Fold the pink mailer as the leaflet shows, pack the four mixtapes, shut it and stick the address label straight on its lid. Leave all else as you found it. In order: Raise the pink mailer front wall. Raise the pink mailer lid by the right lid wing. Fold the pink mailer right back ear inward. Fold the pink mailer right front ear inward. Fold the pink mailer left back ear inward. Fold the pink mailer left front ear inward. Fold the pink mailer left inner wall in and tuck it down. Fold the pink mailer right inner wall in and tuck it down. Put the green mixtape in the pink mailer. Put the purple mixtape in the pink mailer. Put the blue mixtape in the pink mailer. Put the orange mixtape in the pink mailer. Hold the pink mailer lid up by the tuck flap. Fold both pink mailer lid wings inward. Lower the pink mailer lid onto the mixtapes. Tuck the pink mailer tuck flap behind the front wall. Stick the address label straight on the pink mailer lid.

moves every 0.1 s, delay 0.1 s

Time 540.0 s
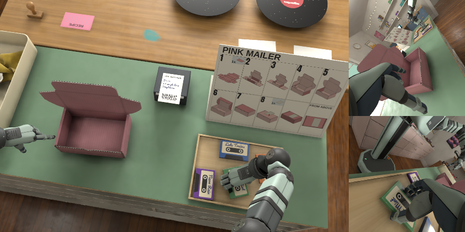C567 R556768300501600500403501478059t513502605i518573606m503573605r489573602e546689253 L399739327516598507410518461061t513511603i513411604m505463562r492467556e337672255

R497482499
R496479499
R491479502500502500500
R483480506500504500500
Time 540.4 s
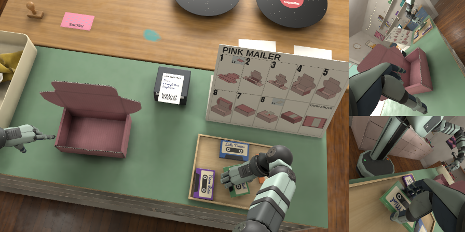C567 R554760301501600500402501479058t513502605i518573605m503573605r490573602e545684251 L399739326516598507410518461061t513511603i513411604m505463562r492467556e337672255

R473479512500505500500 L499499499
R464479516500505500500
R456481521500505500500
R453485523500505500500
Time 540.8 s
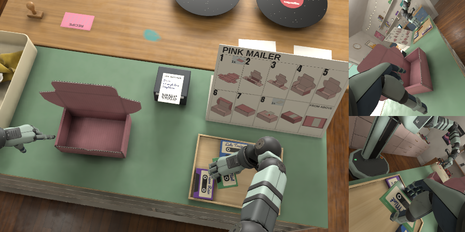C567 R540752308501600500401501486058t513502605i518573605m503573605r490573602e540677252 L399739326516598507410518461061t513511603i513411604m505463562r492467556e337672255

R451488524500505501500
R452489524500505501500
R453491521500505500500
R453493518500505500500
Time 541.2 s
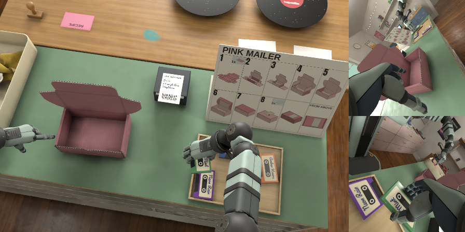C567 R517748319501600499400501494058t513502605i518573605m503573605r490573602e534674256 L399739327516598507410518461061t513511603i513411604m505463562r492467556e337672255

R452494516501504500500
R453496515501504500500
R454497514500504500500
R456498514500504501500
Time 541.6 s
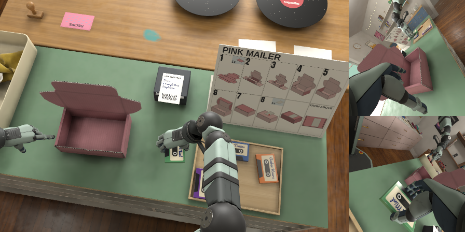C567 R499746325501600499400501500058t513502605i518573605m503573605r490573602e527672261 L399739326516598507410518461061t513511603i513411604m505463562r492467556e337672255

R456498514501504501500
R457499513501504500500
R457499512501504500500
R457499512500504500500
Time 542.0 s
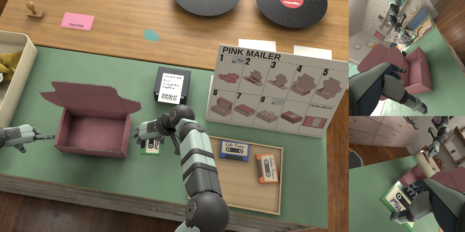C567 R481746332501600500400501505058t513502605i518573605m503573605r490573602e519673267 L399739326516598507410518461061t513511603i513411604m505463562r492467556e337672255

R457498512500504500500
R457499511500503501500
R456500510501502501500
R456501510
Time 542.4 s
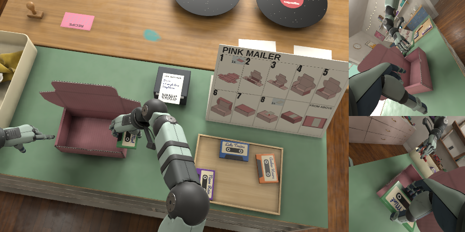C567 R462746337500600499400500510058t513502605i518573605m503573605r490573602e509675272 L399739327516598507410518461061t513511603i513411604m505463562r492467556e337672255

R455501510501501500500
R456502510500501500500
R462504508
R468507505
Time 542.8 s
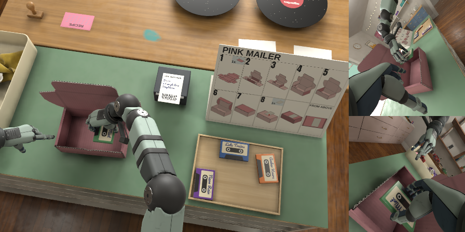C567 R443747342501600499401501511058t513502605i518573605m503573605r490573602e496680278 L399739327516598507410518461061t513511603i513411604m505463562r492467556e337672255

R478511504501501500500
R486517503
R492524502
R496529500
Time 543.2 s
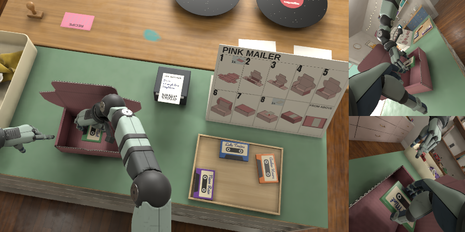C567 R436755344501600500401501512058t513502605i518573605m503573605r490573602e490686280 L399739326516598508410518461061t513511603i513411604m505463562r492467556e337672255

R500527499
R502523498
R501518498
R500516499
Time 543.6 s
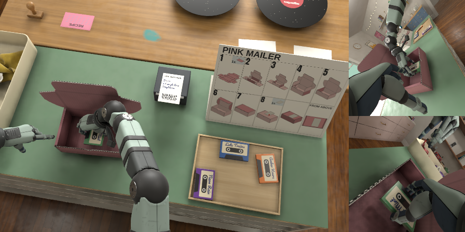C567 R436765344501600500401501512058t513502605i518573605m503573605r490573602e490692282 L399739326516598507410518461061t513511603i513411604m505463562r492467556e337672255

R500512500
R501508499t499525498i499486499m501493499r500497500
R501503499
hold
